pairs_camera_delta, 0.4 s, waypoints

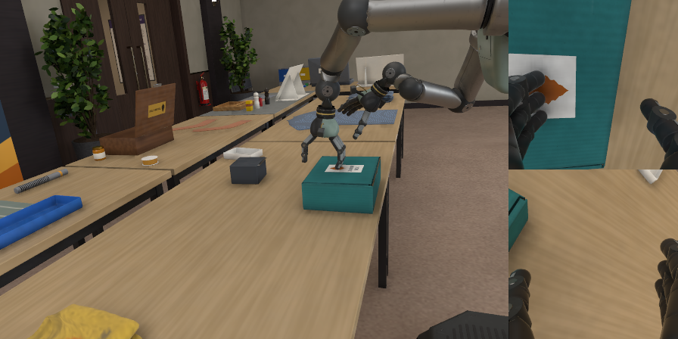R 365 -178 1446, -49 65 58, -10 -70 70, 126, tips 0 -76 145, 23 74 147, 0 74 147, -23 74 147. L 226 -30 1270, -1 94 34, -92 -14 35, 98, tips 0 59 145, 23 -56 146, 0 -57 146, -23 -57 146. Base. Camera 480, -9 -95 -30

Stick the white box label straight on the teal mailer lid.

R: position x=+0 y=+0 z=+0 thumb thumb_x=+0 thumb_y=+0 thumb_z=+0 index index_x=+0 index_y=+0 index_z=+0 middle middle_x=+0 middle_y=+0 middle_z=+0 ring ring_x=+0 ring_y=+0 ring_z=+0 | L: position x=+22 y=+3 z=-11 rotation rx=+0.1 ry=+0.0 rz=+0.1 grip=+1 thumb thumb_x=+0 thumb_y=+0 thumb_z=+0 index index_x=+0 index_y=-3 index_z=+1 middle middle_x=+0 middle_y=+0 middle_z=+0 ring ring_x=+0 ring_y=-1 ring_z=+0
